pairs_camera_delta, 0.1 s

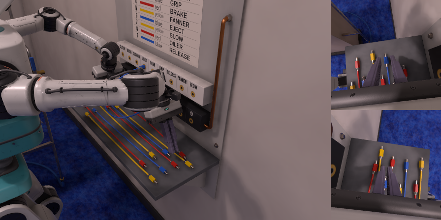R 29 140 988, 25 95 19, -80 31 -51, 6. L -296 -93 1339, -27 59 76, 80 -31 52, 28. Camera 687, 1 -85 -53

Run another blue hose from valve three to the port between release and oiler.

R: position x=-1 y=+12 z=+8 rotation rx=-0.2 ry=-0.1 rz=-0.1 grip=+2 | L: position x=+0 y=+3 z=+2
